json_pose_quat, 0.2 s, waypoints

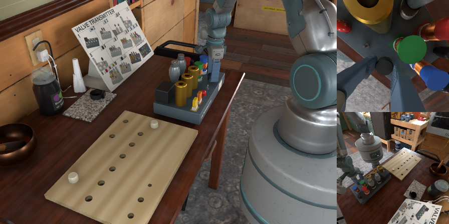R 490 -303 80, 5 -5 -100, 68 -73 7, 39. Camera -32 693 696, 48 -64 -59, -80 -60 0
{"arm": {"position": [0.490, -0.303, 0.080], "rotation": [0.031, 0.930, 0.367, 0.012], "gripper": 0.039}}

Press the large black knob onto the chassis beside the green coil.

{"arm": {"position": [0.490, -0.303, 0.069], "rotation": [0.030, 0.930, 0.367, 0.012], "gripper": 0.030}}
